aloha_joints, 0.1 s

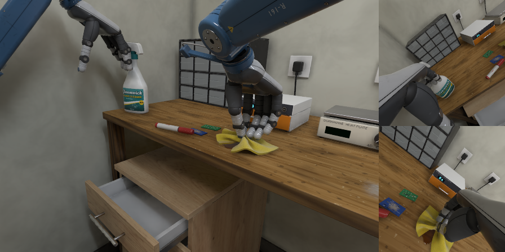R joints 65 42 -90 103 -151 64 -103, 761 -154 837, 4 0 -100, 100 0 4, 0, tips 23 62 174, 30 82 178, 5 78 177, -18 75 173, -39 78 155. L joints 14 17 1 130 17 -105 11, 625 301 987, 0 0 -100, -100 0 0, 136, tips 21 15 175, 30 -148 177, 6 -149 178, -18 -150 173, -40 -147 146. Torso joints 444. Camera 259 -437 1029, 69 66 -31, 69 -72 2
[0.237, 0.298, 0.015, 2.273, 0.288, -1.835, 0.186, 1.00, 0.021, 0.015, 0.175, 0.030, -0.148, 0.177, 0.006, -0.149, 0.178, -0.018, -0.150, 0.173, -0.040, -0.147, 0.146, 1.133, 0.726, -1.575, 1.795, -2.643, 1.117, -1.800, 0.00, 0.023, 0.062, 0.174, 0.030, 0.082, 0.178, 0.005, 0.078, 0.177, -0.018, 0.075, 0.173, -0.039, 0.078, 0.155, 0.444]

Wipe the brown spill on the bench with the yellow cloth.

[0.237, 0.298, 0.015, 2.273, 0.288, -1.835, 0.186, 1.00, 0.021, 0.015, 0.175, 0.030, -0.148, 0.177, 0.006, -0.149, 0.178, -0.018, -0.150, 0.173, -0.040, -0.147, 0.146, 1.127, 0.727, -1.577, 1.800, -2.646, 1.118, -1.796, 0.00, 0.025, 0.083, 0.165, 0.029, 0.065, 0.172, 0.006, 0.072, 0.175, -0.018, 0.075, 0.173, -0.039, 0.078, 0.155, 0.444]
